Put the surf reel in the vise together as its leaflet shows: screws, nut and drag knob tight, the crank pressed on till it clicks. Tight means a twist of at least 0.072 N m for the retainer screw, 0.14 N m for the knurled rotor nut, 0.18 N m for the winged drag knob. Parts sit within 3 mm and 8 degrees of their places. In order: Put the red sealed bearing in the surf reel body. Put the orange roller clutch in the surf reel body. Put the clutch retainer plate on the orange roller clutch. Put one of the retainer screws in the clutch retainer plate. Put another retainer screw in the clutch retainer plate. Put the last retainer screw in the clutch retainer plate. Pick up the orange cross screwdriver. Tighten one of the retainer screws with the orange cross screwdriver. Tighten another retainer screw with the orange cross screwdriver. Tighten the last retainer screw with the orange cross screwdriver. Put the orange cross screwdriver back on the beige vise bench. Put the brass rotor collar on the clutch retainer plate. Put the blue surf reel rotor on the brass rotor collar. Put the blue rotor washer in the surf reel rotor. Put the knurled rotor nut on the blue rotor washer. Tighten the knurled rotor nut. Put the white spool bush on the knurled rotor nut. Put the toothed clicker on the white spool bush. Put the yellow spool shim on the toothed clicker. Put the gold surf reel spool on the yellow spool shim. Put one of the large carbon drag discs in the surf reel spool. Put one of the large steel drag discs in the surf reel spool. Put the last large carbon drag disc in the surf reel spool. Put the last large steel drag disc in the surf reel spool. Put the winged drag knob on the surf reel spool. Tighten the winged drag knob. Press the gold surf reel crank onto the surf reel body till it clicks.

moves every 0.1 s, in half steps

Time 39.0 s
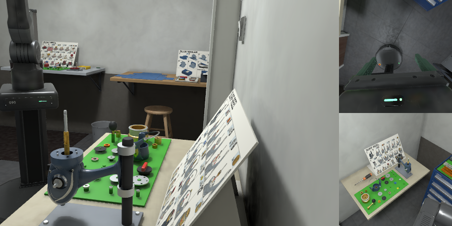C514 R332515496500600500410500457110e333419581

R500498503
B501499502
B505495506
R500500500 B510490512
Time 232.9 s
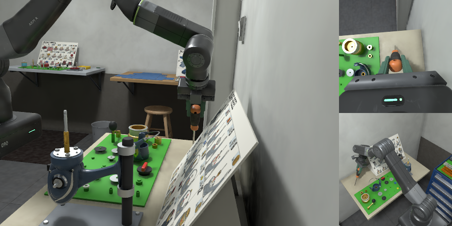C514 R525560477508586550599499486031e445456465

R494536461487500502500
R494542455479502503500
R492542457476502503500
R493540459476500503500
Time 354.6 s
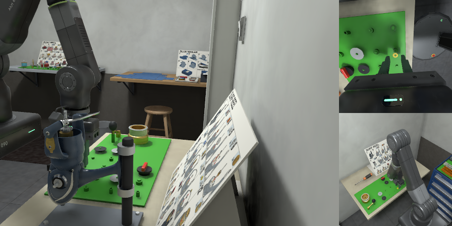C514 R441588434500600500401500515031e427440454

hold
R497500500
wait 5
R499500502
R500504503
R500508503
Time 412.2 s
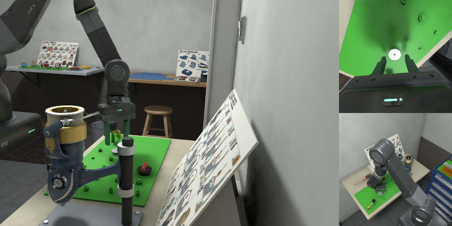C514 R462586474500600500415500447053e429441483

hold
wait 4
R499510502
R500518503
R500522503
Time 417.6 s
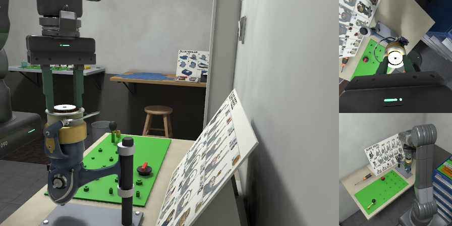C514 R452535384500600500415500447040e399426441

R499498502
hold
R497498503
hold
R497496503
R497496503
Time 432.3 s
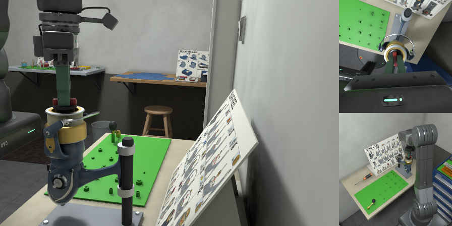C514 R452533385501600499514499401009e398425442

R496500502500608500500
R496500502500608500500
R496500502500608500500
R496500502500608500500
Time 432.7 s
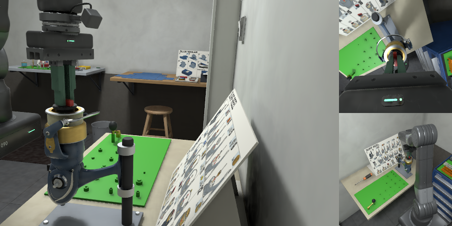C514 R452533385500600499446499416009e398425442

R496500502500608500500
R496500502500608500500
R496500502500608500500
R496500502500608500500
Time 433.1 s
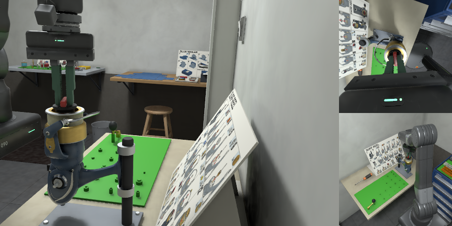C514 R452533385500600499400500492009e398425442

R496500502500608500500
R496500502500608500500
R496500502500608500500
R496500502500608500500
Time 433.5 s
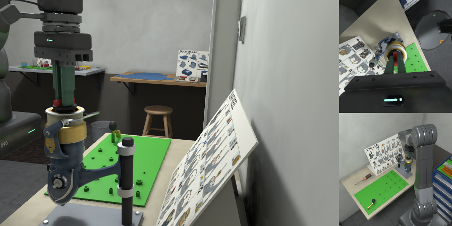C514 R452533385499600500425500567009e398425442

R496500502500610500500
R494500500500610500500
R494500500500608500500
R496500502500608500500
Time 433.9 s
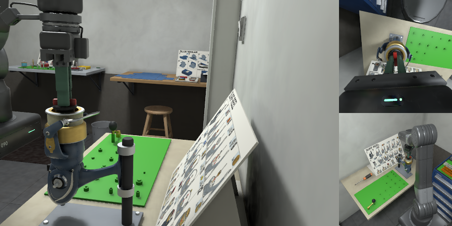C514 R452533385500600501498499600009e398425442

R496500502500600500500
R496500502500562500500
R496500502500522500500
R496500502500504500500
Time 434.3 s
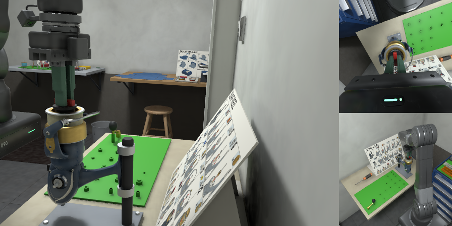C514 R452533385500600501536499593009e398425442

hold
R499498502
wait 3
R499498502500500500540
R496500502500500500540
R496500502500500500540
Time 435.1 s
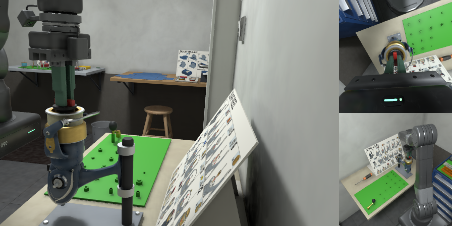C514 R452533385500600501536499593011e398425442

R495500503500500500540
R496500502500498500529
hold
R499500502500498500500
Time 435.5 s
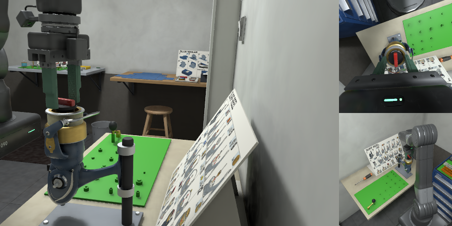C514 R451533385500600501535499594050e398425442

R499498502498464499500
R499498502498420499500
R499498502500398500500
R499498502500392500500
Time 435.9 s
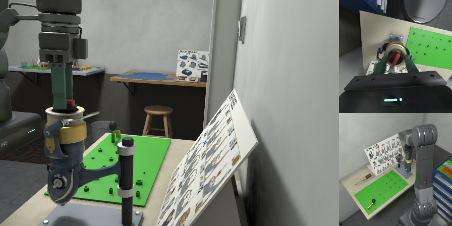C514 R451533385500600500477500597050e398425442

R499498502500392500500
R497498503500392500500
R497498503500392500500
R497498503500392500500
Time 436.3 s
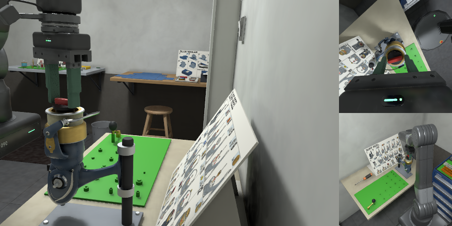C514 R451533385500600500413500550050e398425442

R499498502500392500500
R499500502500392500500
R499500502500392500500
R499500502500392500500
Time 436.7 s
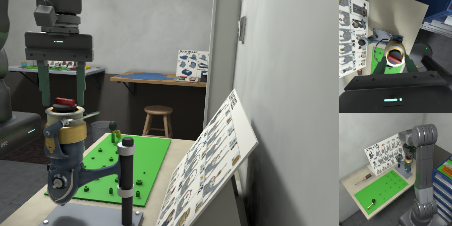C514 R451533385500600500404500471050e398425442

R500498503500392500500
R499498502500392500500
R499498502500392500500
R497500500500392500500
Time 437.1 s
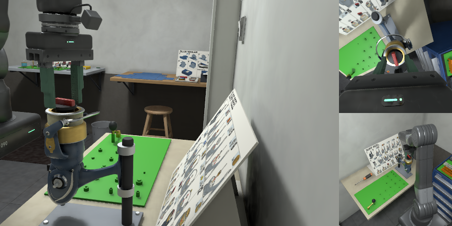C514 R452533385500600500456500410050e398425442

R497500503500392500500
R497498503500392500500
R499498502498392499500
R499498502498392499500
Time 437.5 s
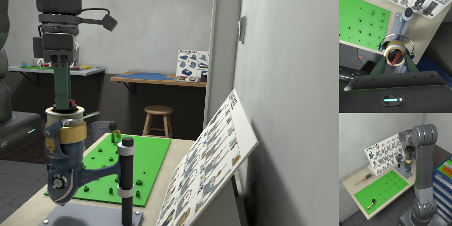C514 R452534385501600500535500406050e398425442

R497498503500392500500
R497498503500392500500
R499500502500392500500
R499498502500392500500
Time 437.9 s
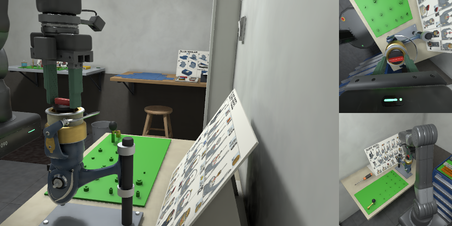C514 R451534385500600500592500461050e398425442

R499498502500392500500
R497498503500392500500
R497498503500392500500
R499498502498394499500
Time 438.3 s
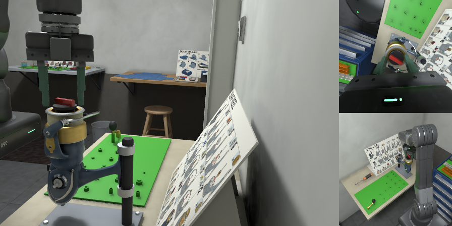C514 R451533385500600501592500540050e398425442

R499500502498420499500
R497500503500456500460
R497500503500482500460
R499498502500494500460
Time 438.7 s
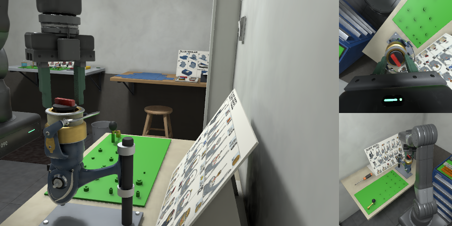C514 R451534385500600500575500566050e398425442

hold
R499498502500500500460
hold
R497498500500504500500
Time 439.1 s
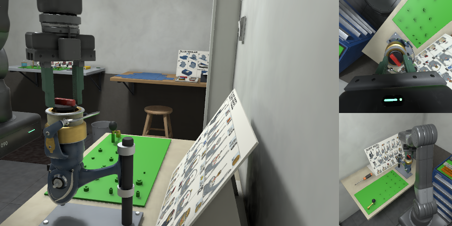C514 R451534385500600500575500566042e398425442

R497500500500538500500
R497500500500582500500
R497498500500604500500
R496498499500610500500
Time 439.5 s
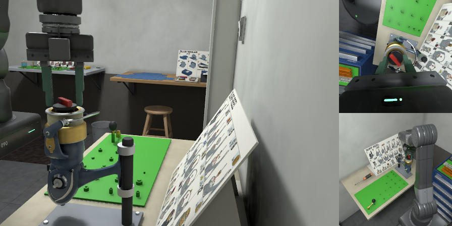C514 R452534386501600501599499513042e398425442

R496498499499612502500
R496498499499612502500
R496498502499612502500
R496498502500612500500
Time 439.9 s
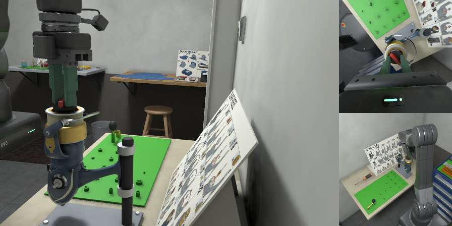C514 R452533385501600499576499435017e398425442

R497502503502610501500
R497502503502610501500
R497502503500612500500
R497502503500612500497
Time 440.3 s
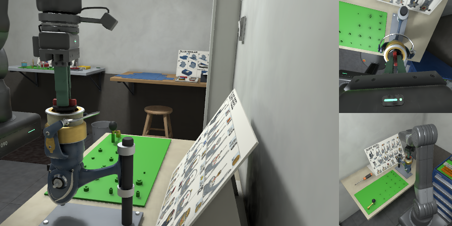C514 R452533385500600500503500400009e398425442

R497500503500610500500
R497500503500610500500
R499500502500610500500
R499500502500610500500
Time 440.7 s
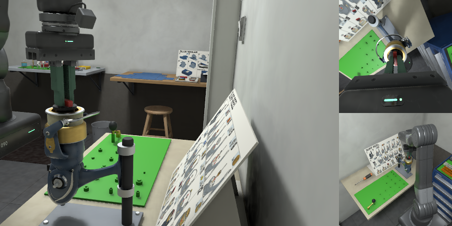C514 R452533385500600499429500430009e398425442

R499500502500610500500
R497500500500610500500
R497500500500610500500
R496500499500610500500
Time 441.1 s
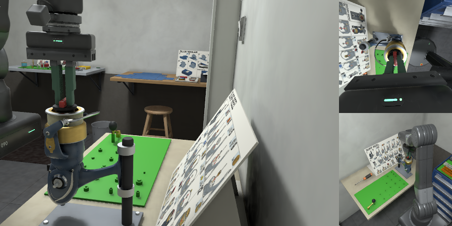C514 R452533385500600500400500505009e398425442

R494500500500610500500
R494500500500610500500
R494500500500610500500
R494500500500610500500
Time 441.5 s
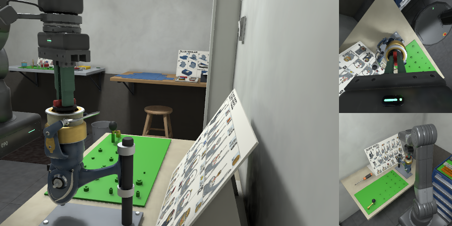C514 R452533385500600500436500577009e398425442

R494500500500610500500
R494500500500610500500
R493502502500610500500
R493502502500608500500
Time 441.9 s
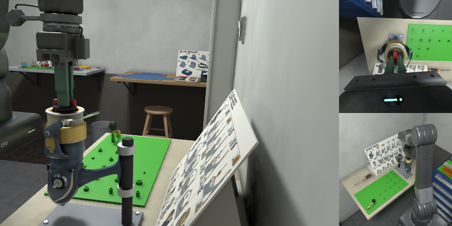C514 R452533385500600500513500599009e398425442

R493502502500574500500
R493502502500530500500
hold
hold
R499498502500500500500
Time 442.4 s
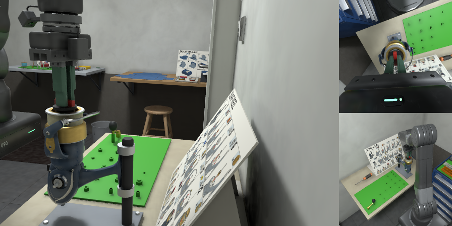C514 R452533385500600500536500593009e398425442

hold
hold
hold
R499498502500500500540
R499498502500500500540
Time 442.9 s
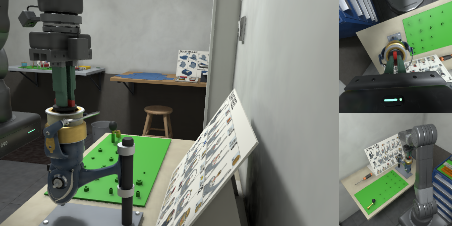C514 R452533385500600500536500593011e398426442

R499498502500498500540
R497498503500498500529
hold
R499498502
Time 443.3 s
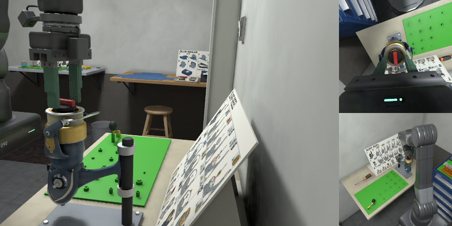C514 R452533385500600500535500594049e398425442

R499500502500490500500
R496500502500450500500
R493500502500412500500
R496498502500394500500
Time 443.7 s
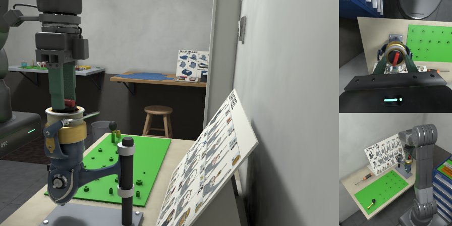C514 R451534385500600500491500600050e398425442

R497498503500392500500
R497500503500392500500
R497500503500392500500
R499498502500392500500
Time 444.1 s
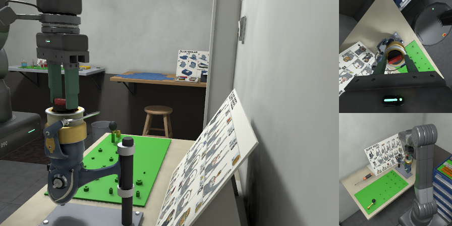C514 R451534385499600500421500562050e398425442

R499498502500392500500
R499498502500392500500
R497500503500392500500
R499498502500392500500
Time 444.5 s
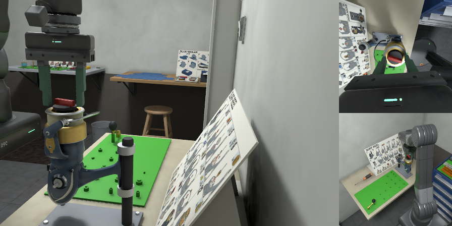C514 R451534385500600500400500495050e398425442

R499498502500392500500
R497498500500392500500
R496500502500392500500
R497498503500392500500
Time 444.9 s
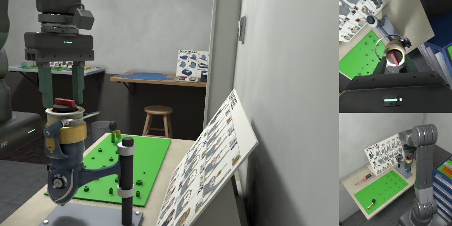C514 R451534385500600500443500418050e398425442

R497498503500392500500
R499500502500392500500
R499500502500392500500
R499498502500392500500
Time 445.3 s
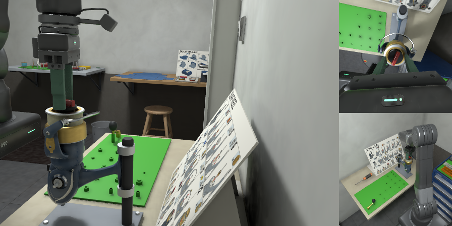C514 R451534385500600500521500402050e398425442

R500498503500392500500
R500498503498392499500
R499498502498392499500
R497498503500392500500
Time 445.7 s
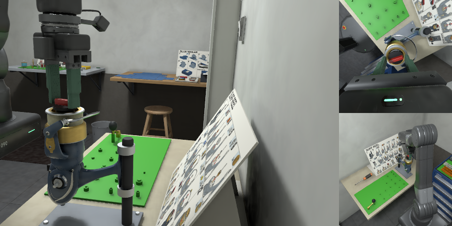C514 R451534385500600500586500448050e398425442

R499500502500392500500
R499500502500392500500
R499498502500392500500
R499498502500392500500
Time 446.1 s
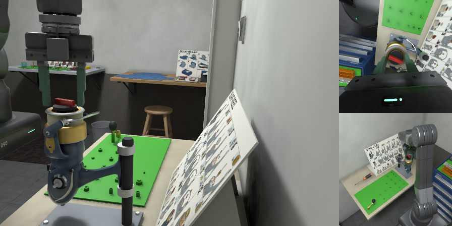C514 R451534385500600501596500527050e398425442

R497498500500400500500
R496498502500430500500
R497498503500464500460
R497498503498486499460
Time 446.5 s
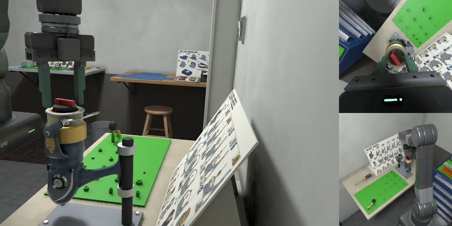C514 R451534385500600500575500566050e398425442

R499498502498496499460
R497498503500500500466
R499500502
hold
